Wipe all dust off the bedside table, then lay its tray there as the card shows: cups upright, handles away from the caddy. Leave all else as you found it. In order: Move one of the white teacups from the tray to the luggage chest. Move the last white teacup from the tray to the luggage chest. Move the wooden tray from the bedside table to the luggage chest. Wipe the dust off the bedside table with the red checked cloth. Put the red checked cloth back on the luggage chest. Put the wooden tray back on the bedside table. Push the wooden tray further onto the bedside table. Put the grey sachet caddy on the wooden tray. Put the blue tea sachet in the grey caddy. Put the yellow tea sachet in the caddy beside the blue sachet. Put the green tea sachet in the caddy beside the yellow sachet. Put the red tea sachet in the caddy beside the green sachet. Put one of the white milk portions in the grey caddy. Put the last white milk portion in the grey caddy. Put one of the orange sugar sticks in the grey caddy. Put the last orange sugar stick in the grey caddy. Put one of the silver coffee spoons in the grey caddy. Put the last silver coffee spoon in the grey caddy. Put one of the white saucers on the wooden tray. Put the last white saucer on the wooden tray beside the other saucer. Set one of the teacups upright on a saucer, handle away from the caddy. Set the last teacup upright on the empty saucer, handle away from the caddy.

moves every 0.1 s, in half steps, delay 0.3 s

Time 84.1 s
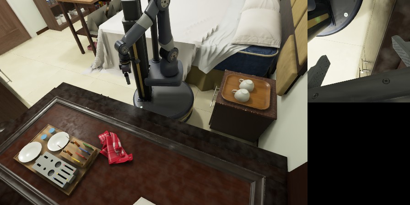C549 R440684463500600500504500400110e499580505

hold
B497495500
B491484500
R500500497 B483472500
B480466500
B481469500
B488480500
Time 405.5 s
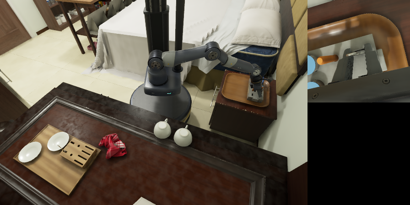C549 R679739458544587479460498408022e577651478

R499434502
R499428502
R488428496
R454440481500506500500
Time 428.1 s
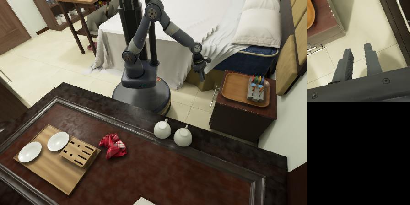C549 R561699461525590463442483420022e486590500

R365494447493514512500
R368496446494514515496
R374496445494512515500
R371492446495512514500
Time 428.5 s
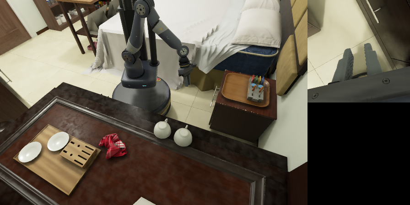C549 R536698451515589457438475426022e476585498

R370490447495514514500
R370490450495514514500
R373492450495512514500
R371494446494514515500
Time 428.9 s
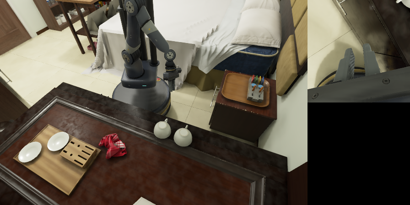C549 R509697439502588453435466433018e464581497

R372496444494514515500
R372494444495514514500
R372494447496512515500
R371494446496512515500
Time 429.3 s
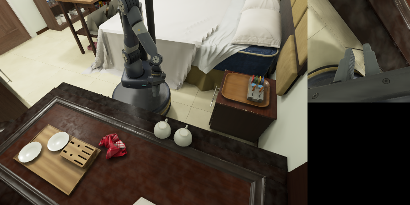C549 R481696428489586450432457440018e455579497

R371496446496514515500
R371496446496514515500
R371496446496512515500
R368496446498512516500
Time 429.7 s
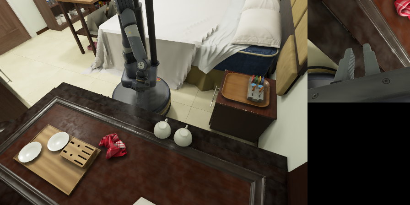C549 R454696416476583450432449447018e449579493

R368498446498514516500
R366500445498514516500
R368504446498514516500
R368506449498512516500
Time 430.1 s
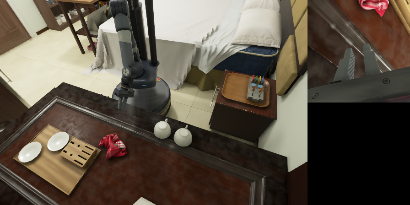C549 R426695405464580452433442454018e444581485

R367506451498512516500
R366506452498512516500
R366510449499514514500
R368512446499514514500
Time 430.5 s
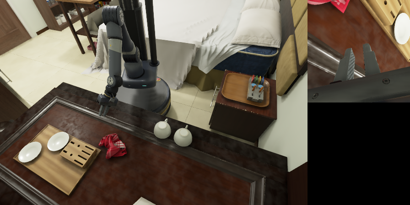C549 R398697394451575455435434461018e436586473

R373510450501512516500
R376512455501512516500
R396522462500510513500
R424532471500508510500
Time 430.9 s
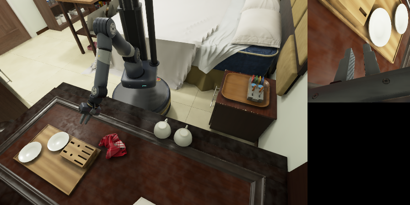C549 R370700383440569460439428467018e425594461

R454536481
R480534490
R495522496
hold
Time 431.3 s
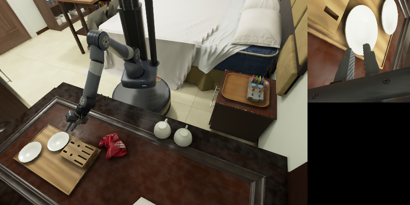C549 R351705375432565465442424470018e415606451

hold
hold
hold
hold
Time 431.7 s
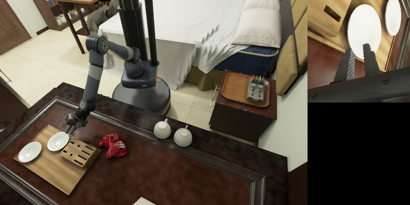C549 R350709375432564465443423470018e413610448

R500498503
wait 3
R497510500
R493522500
R487530498
R484530495
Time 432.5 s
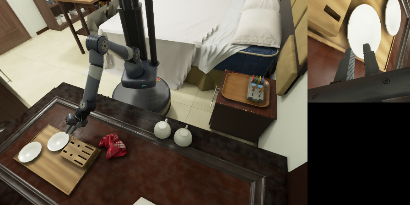C549 R350709375432564465443423470018e413610448

R480522493
R477508490
R480504490
R484506491
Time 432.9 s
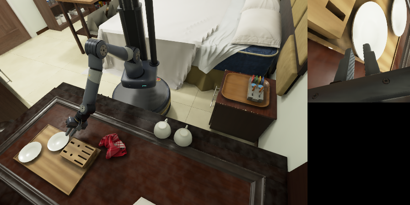C549 R346716373432564465443423470018e410615445

R491504496
R496498499500500500482
R500494500
R500494500
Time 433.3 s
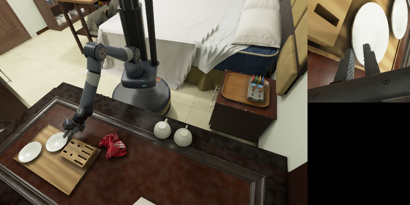C549 R343718372432564465443424470018e408618444

R500496500
R499498502499500502500
R500496503496500505500
R505492504496500509500
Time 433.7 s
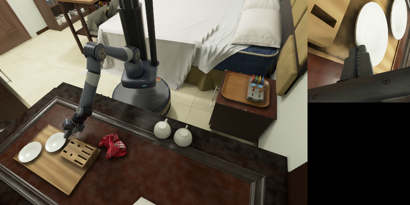C549 R342717371432564465443424470004e408618444

R508486506492500514500
R510480507490500520500
R511468508488500523500
R512456507488500523500
